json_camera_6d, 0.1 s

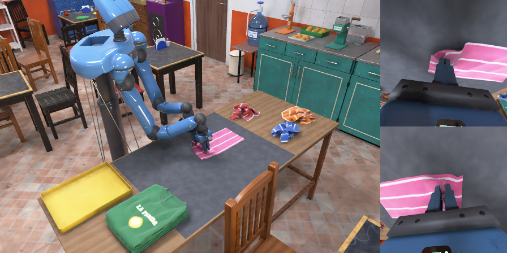R 102 138 1798, 20 80 56, -79 47 -40, 12. L 32 87 1872, 24 91 34, 80 -39 46, 2. Base. Camera 1981, -3 -83 -56
{"right": {"position": [0.102, 0.138, 1.798], "rotation": [0.582, 0.364, -0.727, -0.789, 0.469, -0.397], "gripper": 0.012}, "left": {"position": [0.032, 0.087, 1.872], "rotation": [-0.553, -0.159, 0.818, 0.797, -0.387, 0.464], "gripper": 0.002}, "base": [0.000, 0.000, 0.000]}

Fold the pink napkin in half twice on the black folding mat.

{"right": {"position": [0.102, 0.138, 1.798], "rotation": [0.582, 0.362, -0.728, -0.789, 0.469, -0.398], "gripper": 0.007}, "left": {"position": [0.031, 0.087, 1.873], "rotation": [-0.553, -0.161, 0.817, 0.797, -0.388, 0.463], "gripper": 0.004}, "base": [0.000, 0.000, 0.000]}
